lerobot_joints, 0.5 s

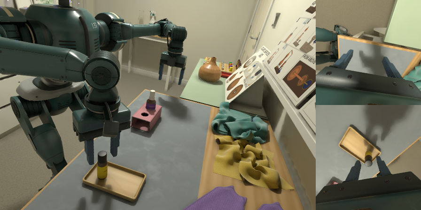R joints 105 45 -105 89 -79 86 -117, 510 -246 77, 0 0 -100, -34 -94 0, 46. L joints 107 70 -98 121 -81 94 -24, 373 293 92, 0 0 -100, 97 26 0, 87. Torso joints 255. Base. Camera 778 -489 412, -44 77 -47, 82 55 14
{"right_j1.pos": 105.3, "right_j2.pos": 44.8, "right_j3.pos": -105.2, "right_j4.pos": 89.3, "right_j5.pos": -79.2, "right_j6.pos": 86.1, "right_j7.pos": -117.3, "right_grip.pos": 42, "left_j1.pos": 106.7, "left_j2.pos": 70.0, "left_j3.pos": -98.1, "left_j4.pos": 121.3, "left_j5.pos": -81.4, "left_j6.pos": 93.6, "left_j7.pos": -24.0, "left_grip.pos": 79, "t1.pos": 255.2, "forward.pos": 0.0, "left.pos": 0.0, "turn_left.pos": 0.0}

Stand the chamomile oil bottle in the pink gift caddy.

{"right_j1.pos": 105.2, "right_j2.pos": 44.8, "right_j3.pos": -105.1, "right_j4.pos": 89.4, "right_j5.pos": -79.3, "right_j6.pos": 86.0, "right_j7.pos": -117.2, "right_grip.pos": 10, "left_j1.pos": 106.7, "left_j2.pos": 70.0, "left_j3.pos": -98.1, "left_j4.pos": 121.3, "left_j5.pos": -81.4, "left_j6.pos": 93.6, "left_j7.pos": -24.0, "left_grip.pos": 79, "t1.pos": 255.2, "forward.pos": 0.0, "left.pos": 0.0, "turn_left.pos": 0.0}
